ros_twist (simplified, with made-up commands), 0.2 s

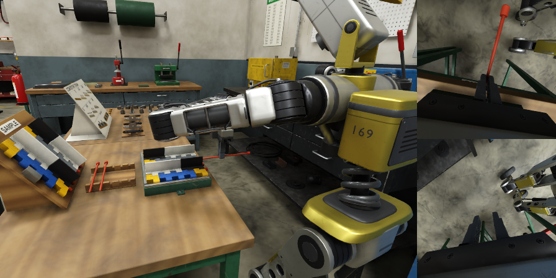R 291 -215 153, 0 0 -100, -91 41 0, 28. L 367 201 47, 0 0 -100, -99 13 0, 4. Base. Camera -355 612 412, 85 -41 -34, -43 -90 2

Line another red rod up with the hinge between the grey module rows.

right_twist: {linear: {x: 0.000, y: 0.000, z: 0.000}, angular: {x: 0.00, y: 0.00, z: 0.00}}
right_gripper: {position: 0.028}
left_twist: {linear: {x: 0.002, y: -0.002, z: -0.020}, angular: {x: 0.00, y: 0.00, z: 0.00}}
left_gripper: {position: 0.000}
cmd_vel: {linear: {x: 0.000, y: 0.000}, angular: {z: 0.00}}
